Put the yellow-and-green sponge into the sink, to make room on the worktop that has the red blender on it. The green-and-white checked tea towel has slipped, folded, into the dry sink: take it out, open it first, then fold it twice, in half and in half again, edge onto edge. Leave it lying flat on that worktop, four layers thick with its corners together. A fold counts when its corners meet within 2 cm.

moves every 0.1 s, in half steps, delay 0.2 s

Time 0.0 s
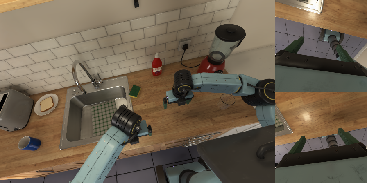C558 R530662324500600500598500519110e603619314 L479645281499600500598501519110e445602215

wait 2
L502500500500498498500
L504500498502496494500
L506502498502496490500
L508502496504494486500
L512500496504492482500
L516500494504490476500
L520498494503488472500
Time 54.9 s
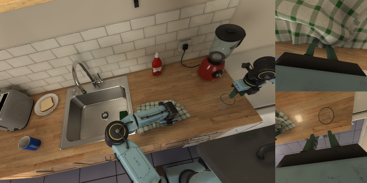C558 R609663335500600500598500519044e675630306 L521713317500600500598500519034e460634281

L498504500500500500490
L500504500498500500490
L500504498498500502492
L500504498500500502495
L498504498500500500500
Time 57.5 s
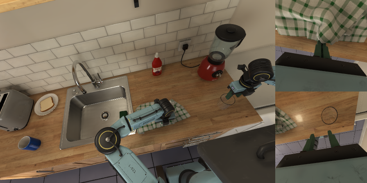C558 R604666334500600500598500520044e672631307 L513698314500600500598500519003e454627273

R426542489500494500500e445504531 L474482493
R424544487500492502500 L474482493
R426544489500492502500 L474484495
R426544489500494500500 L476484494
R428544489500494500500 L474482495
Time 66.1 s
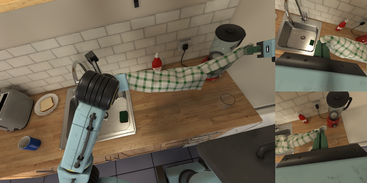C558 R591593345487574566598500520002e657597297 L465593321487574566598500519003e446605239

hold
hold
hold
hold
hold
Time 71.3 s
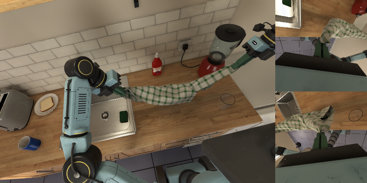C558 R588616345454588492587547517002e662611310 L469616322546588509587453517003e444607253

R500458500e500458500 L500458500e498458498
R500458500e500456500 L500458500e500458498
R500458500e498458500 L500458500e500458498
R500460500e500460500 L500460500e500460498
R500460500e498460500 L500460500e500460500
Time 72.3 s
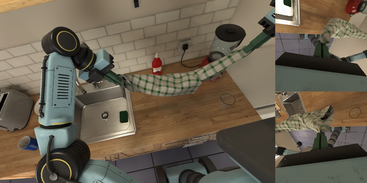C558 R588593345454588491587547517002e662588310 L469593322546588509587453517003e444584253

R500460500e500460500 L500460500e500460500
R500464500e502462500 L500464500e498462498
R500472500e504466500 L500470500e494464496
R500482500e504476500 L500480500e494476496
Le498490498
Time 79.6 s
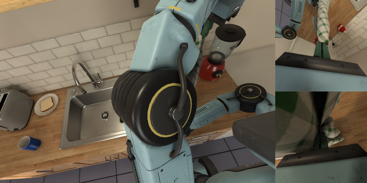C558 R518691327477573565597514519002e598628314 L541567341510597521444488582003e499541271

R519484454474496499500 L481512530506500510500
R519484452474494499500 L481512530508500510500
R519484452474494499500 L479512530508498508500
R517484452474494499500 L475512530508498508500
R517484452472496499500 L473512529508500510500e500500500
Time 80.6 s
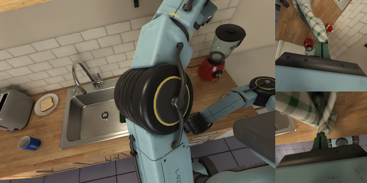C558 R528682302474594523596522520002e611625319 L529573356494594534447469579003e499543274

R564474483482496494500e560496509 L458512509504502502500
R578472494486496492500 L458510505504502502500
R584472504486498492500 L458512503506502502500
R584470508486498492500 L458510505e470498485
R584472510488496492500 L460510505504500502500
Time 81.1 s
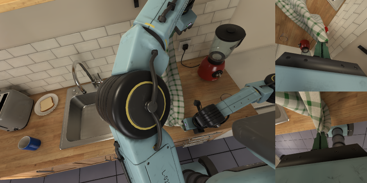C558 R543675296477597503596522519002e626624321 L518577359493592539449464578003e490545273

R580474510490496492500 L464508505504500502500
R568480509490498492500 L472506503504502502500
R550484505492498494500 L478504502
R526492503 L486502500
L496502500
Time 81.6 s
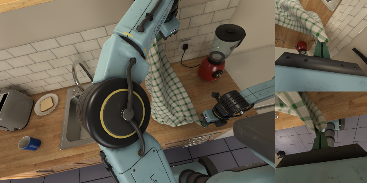C558 R564668299483598491596519519002e647618320 L508579360492590543450459576003e483545270

R500500500 L500500500
hold
hold
hold
hold
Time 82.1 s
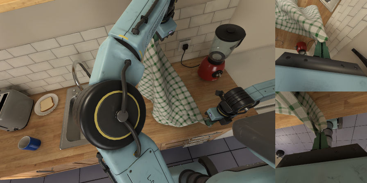C558 R568667299484598490597518519002e650617319 L506579361492590543450459576003e482545270

hold
hold
hold
hold
hold
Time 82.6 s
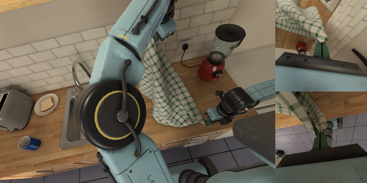C558 R568667299484598490597518519002e650617319 L506579361492590543450459576003e482545270

L500500500
hold
hold
hold
hold
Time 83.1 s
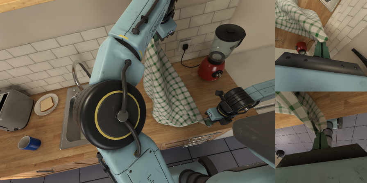C558 R568667299484598490597518519002e650618319 L506579361492590543450459576003e482545270

hold
R508484510500500498500 L492502498
R516466522502500496500 L482504494500502500500
R525450532504502494500 L472506493
R531440537504500492500 L466506491500504502500
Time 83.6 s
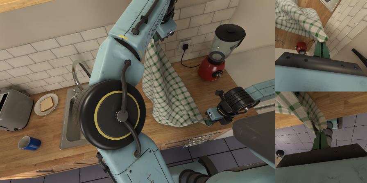C558 R568666300485598490597517519002e650617319 L505580360492590543450459576003e481545269

R533432543506500492500 L462508489
R535428545506500492500 L460510489500504502500
R537428545506500492500 L456512487e472502481
R535430543504500492500 L456510487500504502500
R533428545504502490500 L458510489500504502500
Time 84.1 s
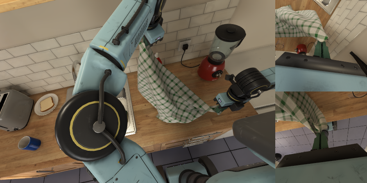C558 R576649310491599494598510520002e655606319 L496582358492590543453458578003e474547266

R533428547506502490500e508452494 L458510489498504502500e462522491
R527432551506500492500e508436490 L458510489498504502500
R523434554508500494500e506434488 L456512487
R517436558510500496500e506438486 L458510485500504502500
R511442560512500500500 L460510485500506502500
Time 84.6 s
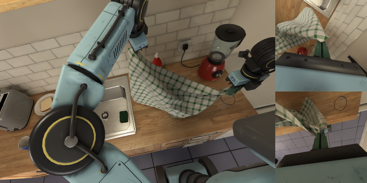C558 R585630323498600498598502519002e659592317 L484585355492590543457458580003e465550262

R505446564514500502500e492466494 L462512485498504502500
R501446566514500502500e492460492 L462512485496502500500e474518489
R501448566514500502500e488462492 L464512485496504500500e470526491
R499448566514500502500e484472496 L466512483496504502500
R499448566514500502500 L466512479494504502500
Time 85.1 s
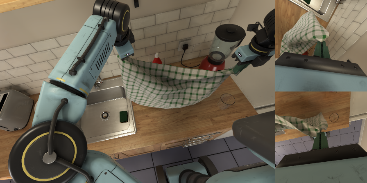C558 R588615338499600508598500519002e658579314 L474588351492590543460458581003e457554257

R501448566512500502500 L468512479494504500500
R501450566512500504500 L470512481496504500500
R499452564514500502500 L470512483496504502500
R499458554512500502500 L474510485496502502500
R499468540510500502500 L482508488496502500500
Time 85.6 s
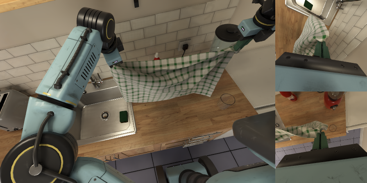C558 R588600358496598520598500520002e652573314 L464591345493592539464461585003e451558253

R500482522 L490504494
hold
hold
hold
hold
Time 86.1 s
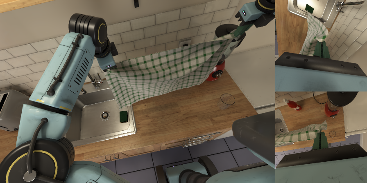C558 R588593367495596527598500520002e647570314 L459593343493593537465463586003e449560251

hold
hold
hold
hold
hold
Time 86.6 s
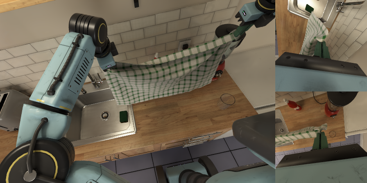C558 R588593367495596527598500520002e647570314 L459593343493593537465463586003e449560252

hold
hold
hold
hold
hold
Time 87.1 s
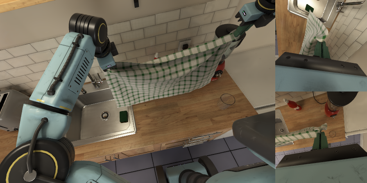C558 R588593367495596527598500520002e647570314 L459593343493593537465463586003e449560252

hold
hold
hold
hold
hold
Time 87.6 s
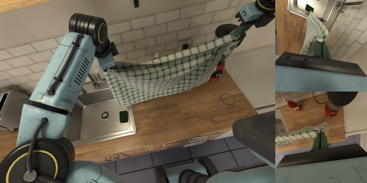C558 R588593367495596527598500520002e647570314 L459593343493593537465463586003e449560252

hold
hold
hold
hold
hold
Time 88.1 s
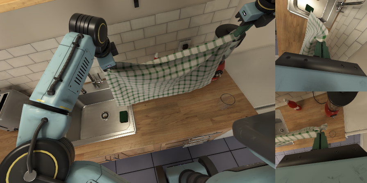C558 R588593367495596527598500520002e647570314 L459593343493593537465463586003e449560252

hold
hold
hold
hold
hold
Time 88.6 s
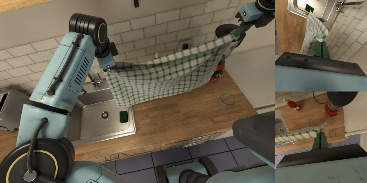C558 R588593367495596527598500520002e647570314 L459593343493593537465463586003e449560252

hold
hold
hold
hold
hold
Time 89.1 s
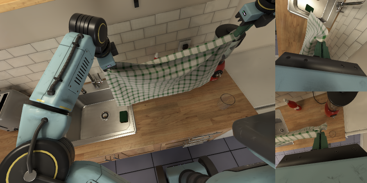C558 R588593367495596527598500520002e647570314 L459593343493593537465463586003e449560252

hold
hold
R498500506502500500500 L498500506502506504500
R496500514504500500500 L496500512502514506500
R494502520506500502500 L494500520502520510500
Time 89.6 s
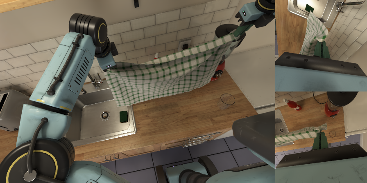C558 R588593367495596527598500520002e647570314 L459593343493593537466463586003e449560252

R494502524508502502500 L492500524502524512500
R495502526510500502500 L493500526502526514500
R495502528510500502500 L491500528502526514500
R495502528510500502500 L493500528504526514500
R495502528510500502500 L493500528504526514500
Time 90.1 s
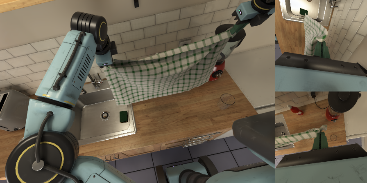C558 R586593373493594533598500520002e646571315 L458593349491591541488459590003e450561255

R495502526510500500500 L493500528504528514500e508500514
R495500526510500502500 L493500526502528514500
R495500526508500502500 L493500526502526514500
R495502528508500502500 L493500528504526514500
R493504528510500502500 L493500528504526514500
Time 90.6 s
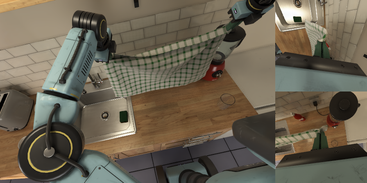C558 R585594381492591541598500520002e644572316 L455593356490588546517456588003e452562259

R493502528510500502500 L493502528502526514500
R495502528510500502500 L495502526502526514500
R495502528510500502500 L495502526504526514500
R495502528510500502500 L493502526504526516500
R495504526510500502500 L493504526504524516500
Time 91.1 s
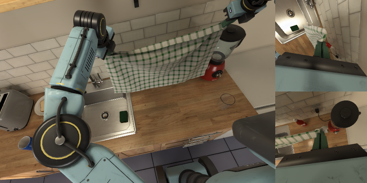C558 R583594388490587548598500520002e642573317 L454594363490586550541458581003e454564264

R495506526510500502500 L495504528504522516500
R495504526508500502500 L495504526504520516500
R495504526508500502500 L495504526504520516500
R495504526508500500500 L495504526504520516500e508502512
R495506526508500500500 L495506526504518516500e508502510
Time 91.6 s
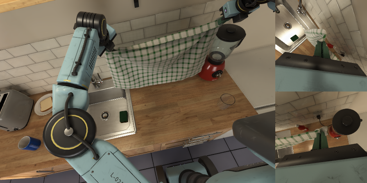C558 R581596396489582556598500520002e640575318 L452594371488582556566464566003e455567267

R496506524508500502500 L494504524506518516500e504504510
R496506524508500502500 L494506524506520516500
R494504524508500502500 L494506524504520518500
R494504524508500502500 L495506526504518518500
R497506526508502502500 L495504526504518516500
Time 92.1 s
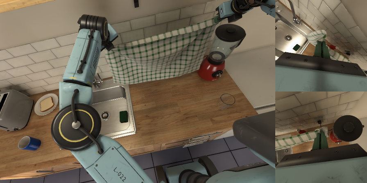C558 R580597402488578561598500520002e638577319 L450596377487578561580472553003e457568271

R497508526508502502500 L497506526504520516500
R494506524508500502500 L496506524506520516500
R494506520508500502500 L496506522506520516500
R496506518508500500500 L496506518504518516500
R498510518508500500500 L498510516504516514500
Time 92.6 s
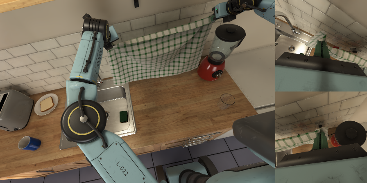C558 R578599410487573567598500519002e635579320 L449598385486572568593485535003e459572274

R498516514506500502500 L498518514502516514500
R498530508 L498530510500512510500
R500542502 L500542502500508508500
R504548492 L502548490498506506500e484506488
R504548480496500498500 L502546478496504504500
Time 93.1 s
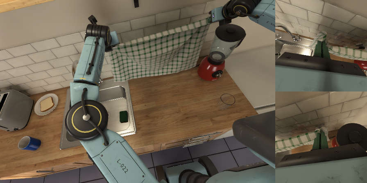C558 R578604413486570570598500519002e635582321 L449603389487569571598497522003e458575276

R507548464490500498500 L507546462492502500500
R509550450488500498500 L509552448488500498500
R513552442486500496500 L509552440484500496500
R513550440484500496500 L511550438484500496500
R513552438482500496500 L511554438484500496500
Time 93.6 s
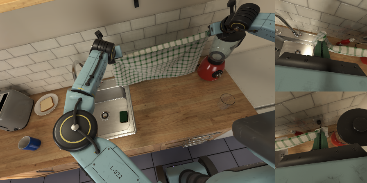C558 R579617406487573567598500519002e643587321 L450615381487573567598500519003e452577270

R513556436482500496500 L513556436482500496500e477504470
R513560434480500496500 L513558432480500496500e481500472
R515562430480500496500 L515560428480500496500
R515562430480500496500e526510493 L515562428480500496500e478522474
R513562430480500496500 L513562428480500496500e476532474
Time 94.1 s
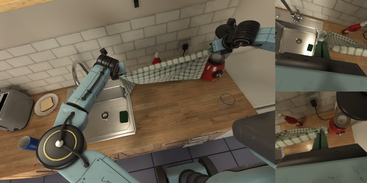C558 R583633387490585552598500519002e652591319 L454632362490584553598499519003e445578261

R511564432480500496500 L511564430480500496500
R513566432480500494500 L513564432480500496500
R515566434482500496500 L515564434482500496500
R513566436482500496500 L515566434482502496500
R513566436482500496500 L513566434482502496500e486534482
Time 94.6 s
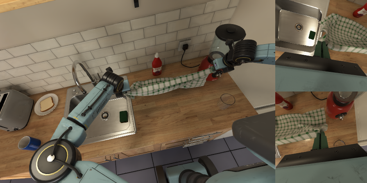C558 R587651367493593536598500519002e659595317 L458650343493593537598500519003e439585253

R513566434484500496500 L511564434484500496500
R513566434484500496500 L511564434484500496500
R513564434484500496500 L513564436484500496500
R513564438484500498500 L513564438484500498500
R511566442486500498500 L513564440486500498500e492530484
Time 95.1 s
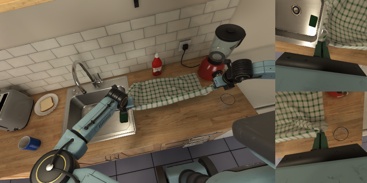C558 R590669349496598521598500519002e663603316 L461668325497597522598499519003e435592248

R511564444488500496500 L511562442488500498500
R511562444488500496500 L511562444488500496500
R511560446488500498500 L511560446488500496500
R511562448488500498500e504520496 L513560446488500498500e496530490
R511562446488500498500e498526496 L511560446490500498500
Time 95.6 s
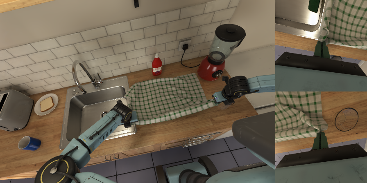C558 R593685335498599510598500519002e665611314 L464684310498599511598499519003e433600244

R509556448490500498500 L509558448490500498500
R507548454492500498500 L509548454492500498500
R507540462 L509536464496500498500
R507534466 L507532466
R507530466 L505530466e498522482
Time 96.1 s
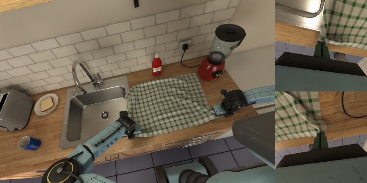C558 R596701320500600500598500519002e666618313 L467700296500600501598499519003e432606242

R507528466 L505528466e498522480
R507526466 L505526464
R507526466 L507526466
R505524470 L507524470
R504516482 L504514482
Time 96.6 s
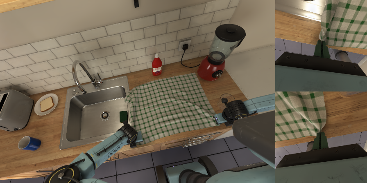C558 R598709310500600500598500519002e667624311 L469708286501600501598499519003e432610237

hold
R500500500 L500500500
hold
hold
R500500500500500500540 L498500500500500496500
R500502498500500500540 L498500500502500492500
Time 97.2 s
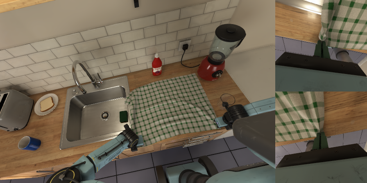C558 R599712307500600500598500519002e667626310 L469711283501600501598499519003e432612236

R500502498500500500540 L498500498502500488500
R500500498500500500530 L500500496502500488500
L500500498502500488500
R502502500 L500500498502500488500
R502502500 L498500498502500488500
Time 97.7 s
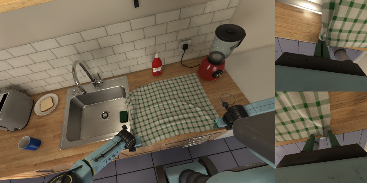C558 R599712307500600500598500519046e667626310 L469711283509600502598490519003e431611232

L498500498502500486500
R500500498 L498500498502500486500
R500502498 L498500498502500488500
L500500498502500488500
L500500498502500488500
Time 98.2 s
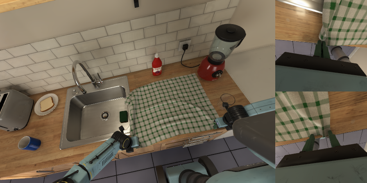C558 R599712307500600500598500519046e667626309 L468711282521598504596479518003e430611228

R502500498 L498500498504500488500
L498498498504500488500
R500502498 L500498498502500488500
L500498498502500488500
R500502500 L498500498502500488500
